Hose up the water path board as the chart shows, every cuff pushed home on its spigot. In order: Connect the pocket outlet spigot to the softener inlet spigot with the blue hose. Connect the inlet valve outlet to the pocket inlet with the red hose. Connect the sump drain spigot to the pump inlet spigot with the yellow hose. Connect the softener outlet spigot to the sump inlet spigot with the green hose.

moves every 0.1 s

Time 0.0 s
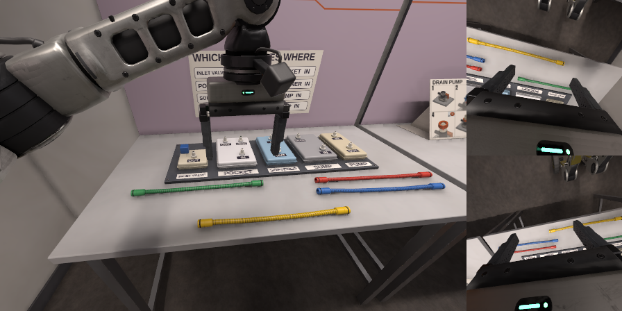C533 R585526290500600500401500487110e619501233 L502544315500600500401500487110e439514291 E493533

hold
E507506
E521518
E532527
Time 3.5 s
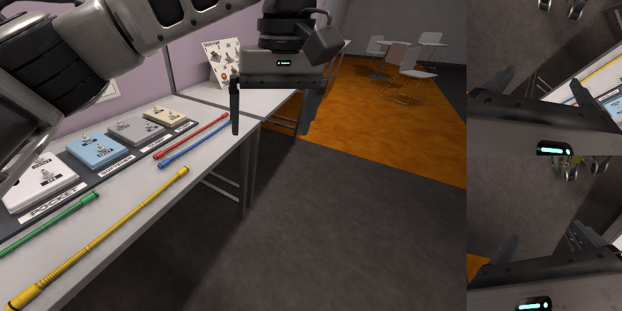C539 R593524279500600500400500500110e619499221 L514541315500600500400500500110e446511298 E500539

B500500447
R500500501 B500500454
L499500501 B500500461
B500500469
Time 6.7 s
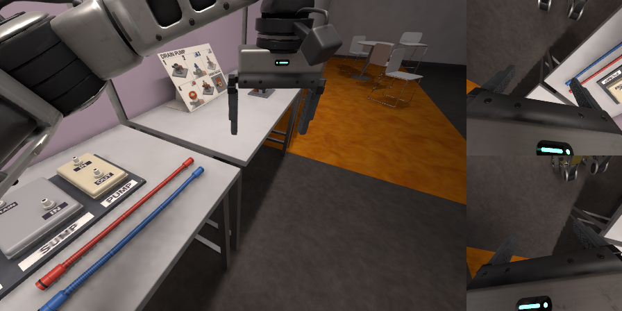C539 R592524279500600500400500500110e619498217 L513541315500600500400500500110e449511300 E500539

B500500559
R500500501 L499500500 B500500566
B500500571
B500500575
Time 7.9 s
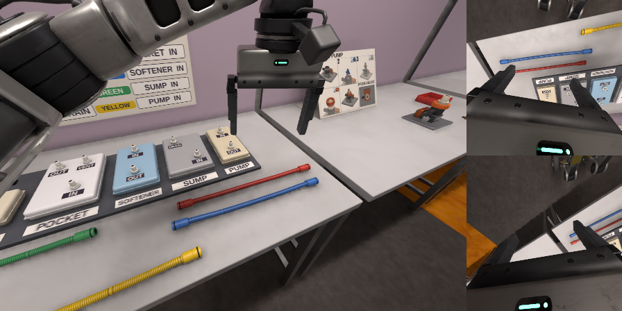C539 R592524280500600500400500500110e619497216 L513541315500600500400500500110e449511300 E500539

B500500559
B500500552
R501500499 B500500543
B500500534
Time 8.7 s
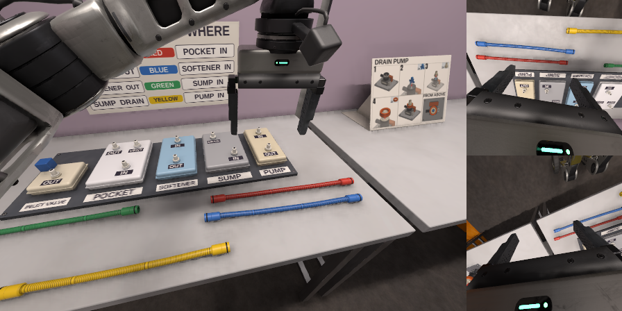C539 R592524280500600500400500500110e619498219 L513541315500600500400500500110e447511299 E500539

hold
hold
L500500500
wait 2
R505508508502497498500e500500499 L501503502503502500500
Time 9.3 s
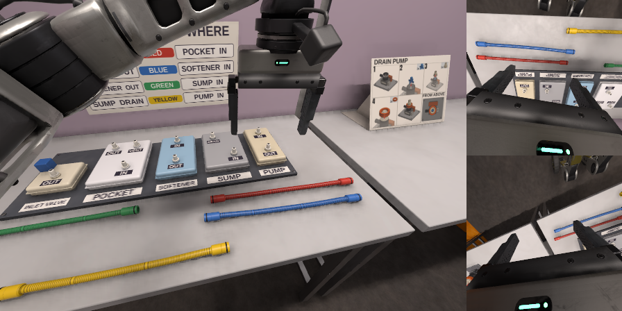C539 R593524279500600500400500500110e619498219 L513541315500600500400500500110e448511299 E500539

R510517516505494496494e500501498 L503507505507504501494e498495499
R517525524507491494500e500502497 L505512507511506502500e497490497
R523529530509488493495e505509501 L507514509514507501496e497488496
R525528530509486491500 L507515510515508501500e497493498
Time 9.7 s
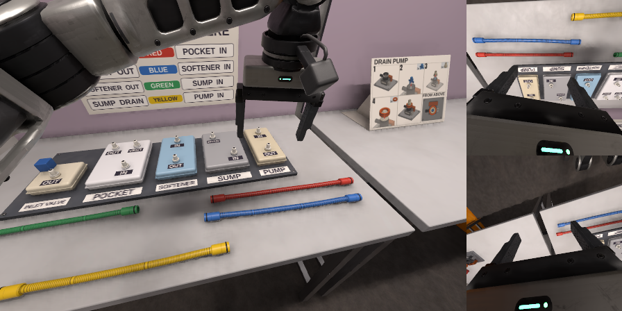C539 R599533289507599510401508488100e620500219 L516546318499599515400498508100e447508298 E500539

R523526528509486490496 L507513511516509500497
R520525526509486490500 L507512511515510500500
R517524525509485490497 L507511510515509499496
R516521524508485490500 L508510509515509499500
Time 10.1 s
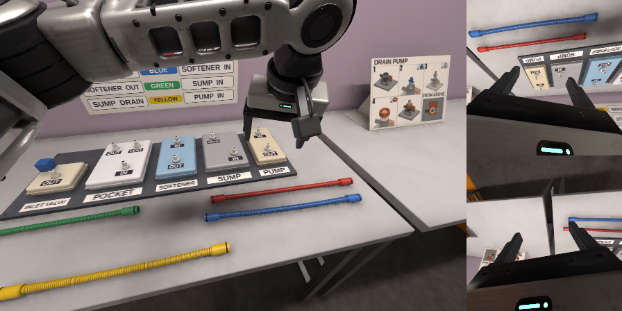C539 R608544300517595525408525469093e624509221 L519551322503593537402495521093e445508298 E500539

R516519523507486490496 L508509509515510499496
R516518521507486489500 L508507509514510499500
R515517519507486489496 L508506508514511498496
R513516518506486489500 L508506507514511498500
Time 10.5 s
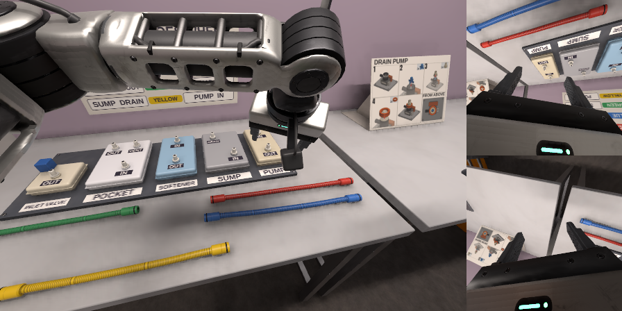C539 R614552308524590537420540455085e625513220 L522554326510584553406491532085e444509299 E500539

R512515518506486489496 L507506506514511498496
R510514518506485490500 L506507506513512499500
R509512518506485490496 L506507505513512499496
R507511517506486489500 L505507504512512498500e491502500
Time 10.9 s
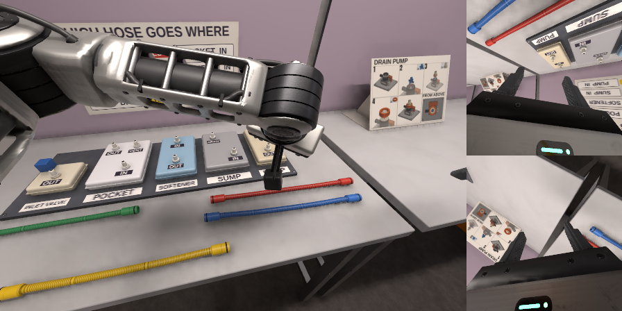C539 R620559317528581552441557443077e625513220 L525557329524570568413484547077e441511299 E500539

R506511516506486489496 L504507503512513498496e488503500
R504511514506485489500 L502506503512514499500
R504510513506485490496 L502507503511514500497
R503510513506486490500 L501507502510514500500
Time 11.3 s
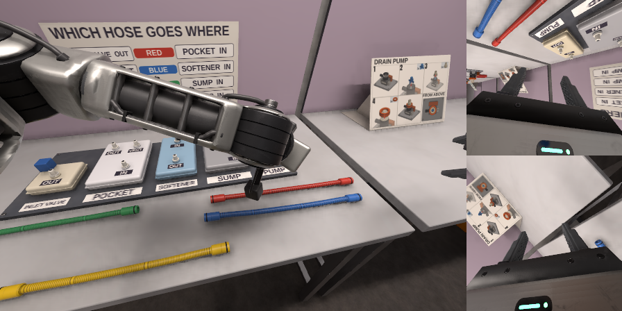C539 R622563323528571565465570438069e625513219 L526560330539557572424476560070e435513300 E500539

R502509513506486490497 L501508500510514499496
R499508512507486490500 L499508500510514499500
R499508511507486490496 L499508499509515500496
R498508510506485490500 L499507499509516501500
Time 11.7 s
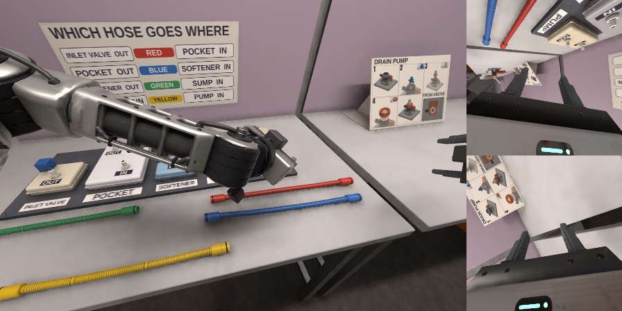C539 R622567329523560576489580440062e625514219 L526563330555547570438467571062e427518300 E500539

R498507510506485490496 L499506499509516500496e481506496
R496507509507485490500 L498505499508515500500e481506496
R495506508507485491496 L498504499508515501496e481509496
R495506506507486491500 L498503498508516501500e481508495
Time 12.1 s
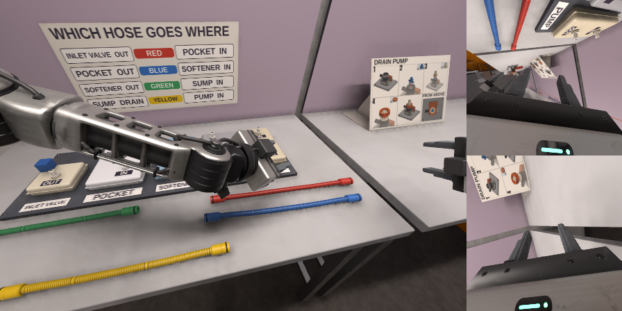C539 R620571333512550586514585449054e626517220 L526566329569539561456457578054e419522298 E500539

R495507506507486491496 L497502497508516501496
R493506505506485491500 L497499496508516501500
R493505504506484491496 L497498496508516501497
R491506503506484491500 L498498495508515501500
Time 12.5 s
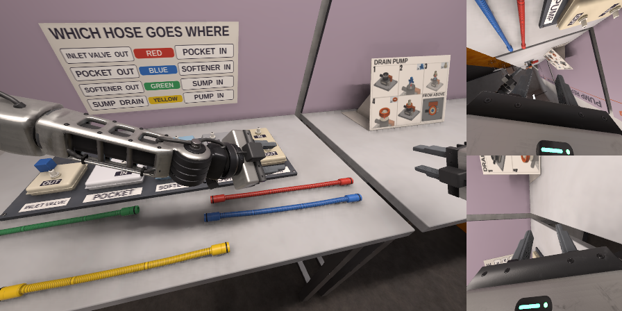C539 R618573335498541591535586462046e627522219 L524566328582533547476446581047e412524295 E500539

R491507502506484491497 L498498494508515502496
R490506501505484491500 L498498493508516503500
R489506501504484491496 L498498493508516503496
R489506501504484491500 L497498492508515503500
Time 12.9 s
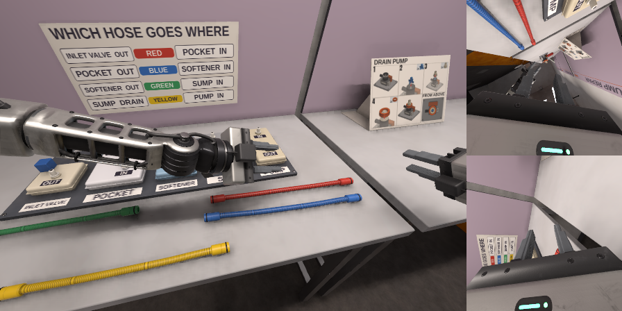C539 R614575335483535592552583478039e627531218 L523565325589532533494437578039e408524293 E500539

R489505500503484491496 L497498492508515503496
R489504500502484491500 L496499491508515504500
R489504500502485490500 L495499490507515504500
R489503500502485490500 L495501490507516505500
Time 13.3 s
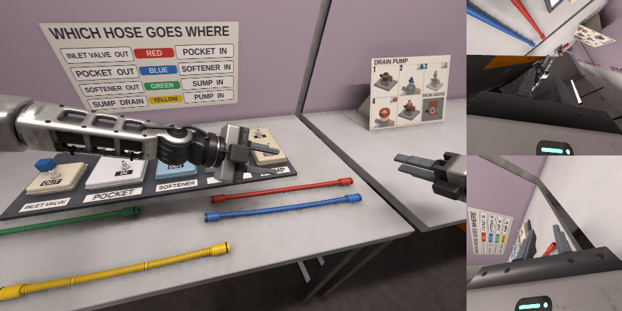C539 R609578336465535587568574497035e627534220 L522565321593534514517428567035e406522292 E500539

R489503500501485489500 L495502490508515505500
R490503501500485489500 L495502490508515505500
R490503501500485488500 L494503491507515506500
R490503501500486488500 L494504491507515507500
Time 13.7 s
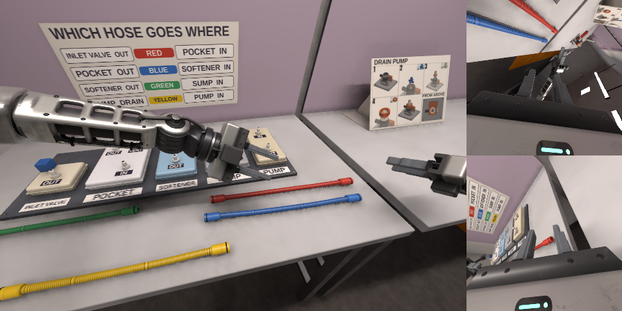C539 R604579336453542578578561515035e628533225 L519566317591541497537423553035e406520292 E500539

R491503501499486488500 L493505490507515507500
R491502501499486487500 L492505490507515506500
R491502501499487487500 L492505490507514507500
R491502500499487487500 L492505491507514507500
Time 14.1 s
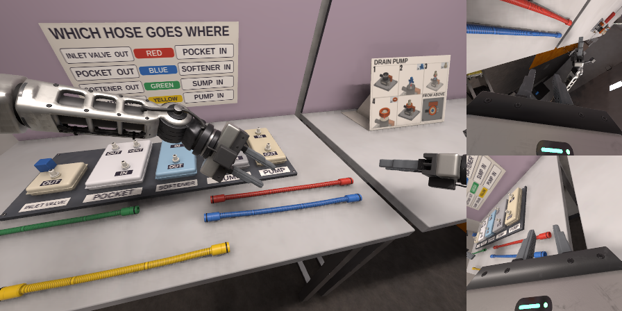C539 R600580336447552567583546531035e628533230 L516568312584551483554423534035e408516292 E500539

R492501500499487486500 L491506491507515508500
R492501500499488486500 L489507492507515508500
R492501499498488486500 L488508493507514508500
R493502499498488486500 L488507494506514508500
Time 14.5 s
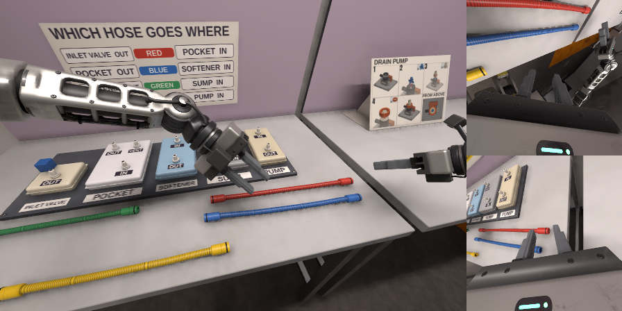C539 R597581336447563557584531544035e628533234 L512570309574561473566427516035e411513293 E500539

R494502499498488486500 L488507495506514508500
R495502499498488486500 L488507496506514509500
R495501498498488486500 L487507496506514509500
R495501498498488486500 L487506496506515509500
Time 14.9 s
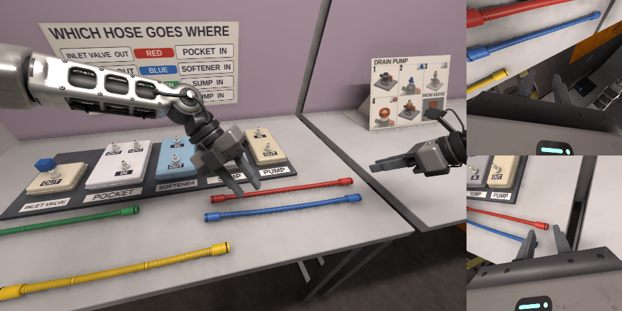C539 R594581336453576545579513560035e627532240 L506574307557574464577437491035e415510294 E500539

R495502498497488485500 L487507497506514509500
R496501499497488485500 L487507497506514509500
R496500499497489485500e497493514 L486507497505514509500e506497501
R496501498497489486500 L486507498505514509500e511496502
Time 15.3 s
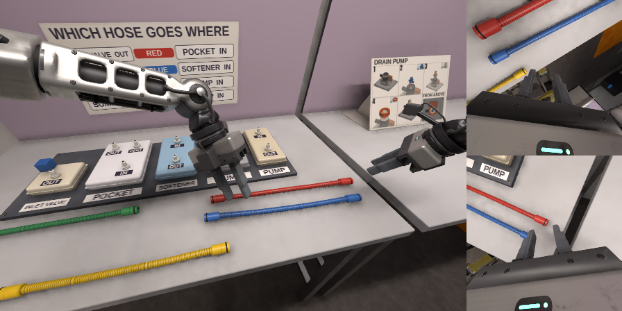C539 R593582335465587534569499573035e626531246 L500576306538584461580449469035e419507294 E500539

R495502497497488486500 L487507499505515509500
R495503497497488485500 L488507500505515510500
R496501497497489485500 L488506501505514510500
R496501497496489485500 L488505502505514509500
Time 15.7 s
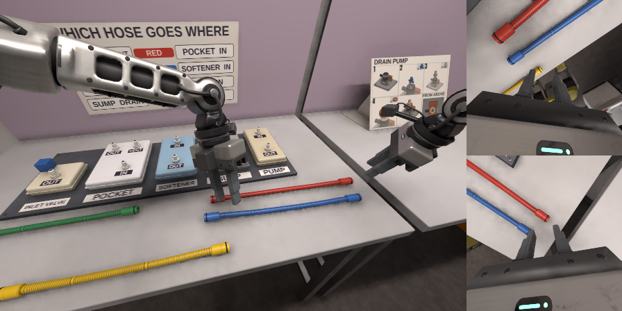C539 R591582334480595525554489584035e624529251 L495579306517590461578463449035e426504295 E500539

R496502496496489485500 L489504501504515509500
R496501496496489485500 L490504502504515509500
R495501495496489486500 L490504502504514509500
R494502495495489486500 L490503502504514510500
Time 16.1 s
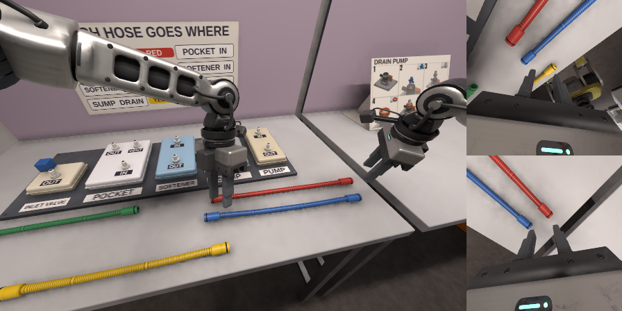C539 R589583332498598517536485592035e622527257 L490581307497594465568477431035e432503295 E500539

R495502495495490485500 L491503502503515510500
R495501495495489485500 L492503503503515509500
R495501495496490487500e491492515 L493503503503514508500
R497501497497494492500 L496502502502509505500
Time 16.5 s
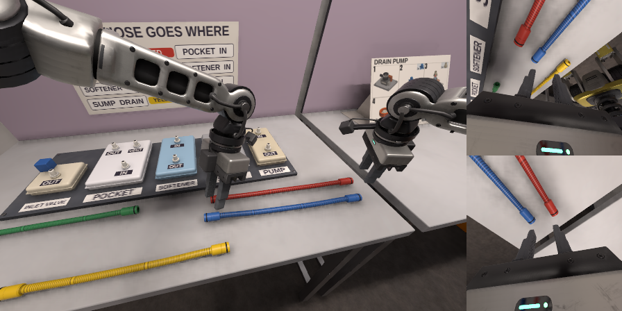C539 R586584330516598512518485597035e618525264 L486582308477593472554489417035e439501296 E500539

R499500499499498497500
hold
hold
R498503498498497496500 L499503500500504503500
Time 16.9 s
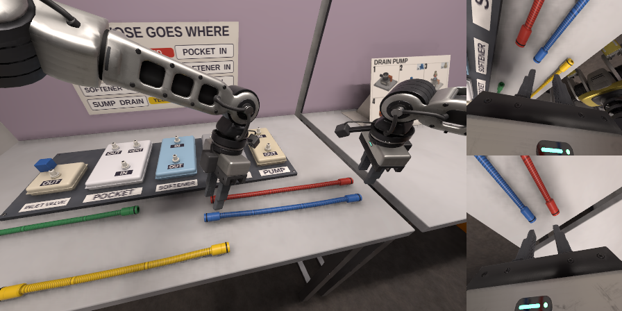C539 R586584330519598511516486598035e618524265 L486583308475593474552490415035e440501296 E500539

R496506495497494491500 L498506500500509505500
R495508494496492488500 L498509500501512506500
R494508493496491488500 L498510500501513507500
R493508494495491487500 L498510500501514508500e521502499
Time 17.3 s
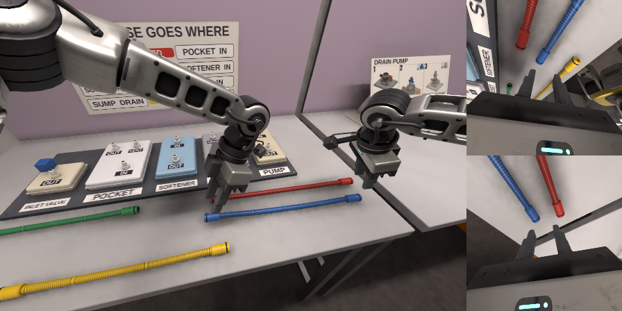C539 R584587327533594509503490599035e614524270 L485586308463591479538495408035e446503296 E500539

R493508495495491487500 L499509501501514508500e521501498
R493508494495490487500 L499509501501514507500
R493509493495491488500 L499511501501513507500
R495515495497494491500 L499517500500509505500e510515504
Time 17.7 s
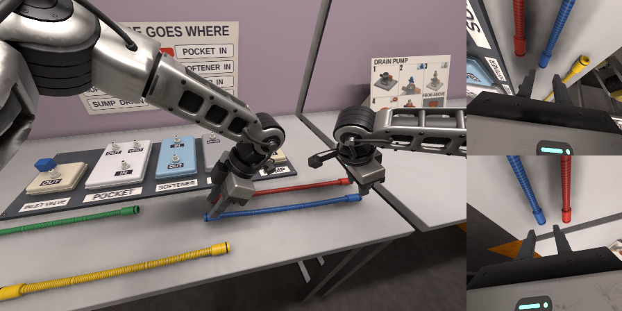C539 R581590325549587508488498599035e609524277 L485590308450586490519499402035e454504296 E500539

R499521498498497496500 L500522501500504503500e503521507
R500523499499499499500 L500523501e501521507
R500519500 L500520501e499519506
R500514500 L500515500e498517505
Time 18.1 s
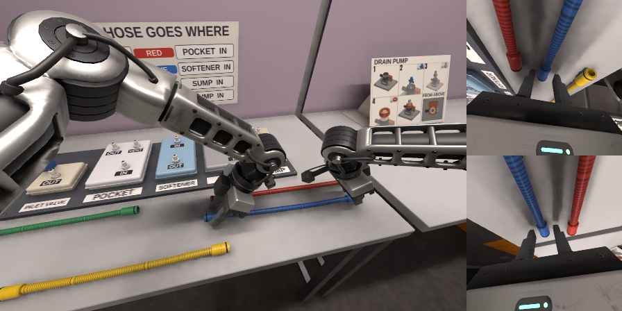C539 R581599324552585508485500599035e607527280 L485599309447584491515500401035e455513299 E500539

R501509500500500500491 L500509500500501499491e496513504
R501505500 L501505500
R500503500 L501504499500500500500
R500502500
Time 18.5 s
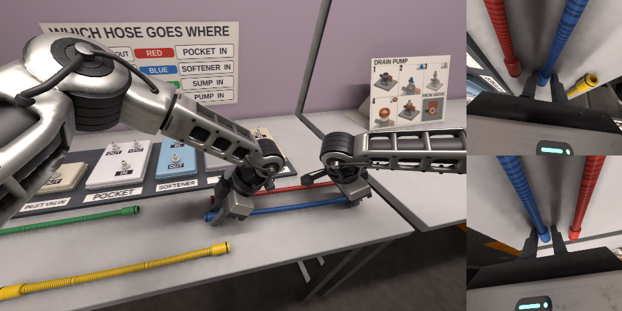C539 R581601324552585508485500599026e606528280 L485601309447585492515500401026e455516300 E500539

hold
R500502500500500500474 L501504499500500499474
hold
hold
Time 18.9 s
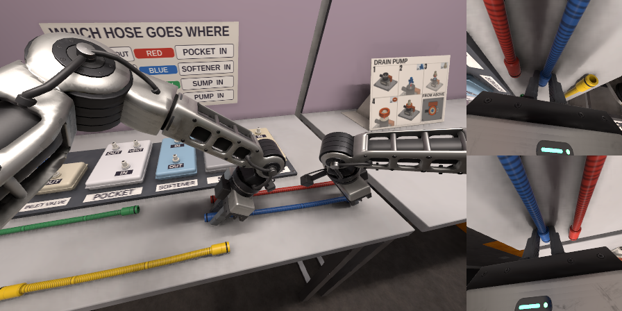C539 R581601324553585508485500599019e606528280 L485601309447584493515500401020e455516300 E500539

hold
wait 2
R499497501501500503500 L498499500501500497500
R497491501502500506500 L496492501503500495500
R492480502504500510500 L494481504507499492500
